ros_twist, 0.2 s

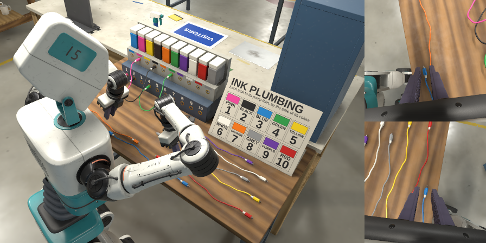R 376 -241 131, 10 -36 -93, -97 -25 0, 29. L 296 185 123, -5 37 -93, 99 13 0, 21. Base. Camera -160 -796 1071, 49 54 -69, 76 -65 3

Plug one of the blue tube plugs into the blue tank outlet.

right_twist: {linear: {x: -0.023, y: -0.009, z: -0.149}, angular: {x: -0.01, y: 0.00, z: -0.23}}
right_gripper: {position: 0.023}
left_twist: {linear: {x: -0.018, y: -0.013, z: -0.126}, angular: {x: 0.02, y: 0.01, z: 0.15}}
left_gripper: {position: 0.021}
cmd_vel: {linear: {x: 0.000, y: 0.000}, angular: {z: 0.00}}
